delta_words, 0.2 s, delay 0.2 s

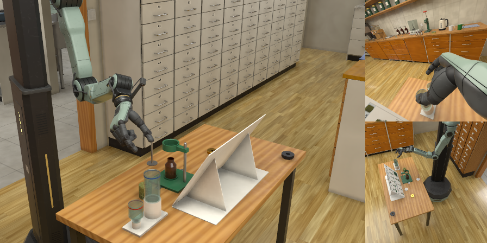R -130 600 1248, 62 69 -37, -51 0 -86, 47, tips 19 11 149, 20 102 150, 8 52 90, -13 49 80. Base. Camera 884, 1 38 92, 100 -2 0

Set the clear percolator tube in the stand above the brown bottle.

R down 44 open 1t500500500i500500500m500500499r500500500 B500500500
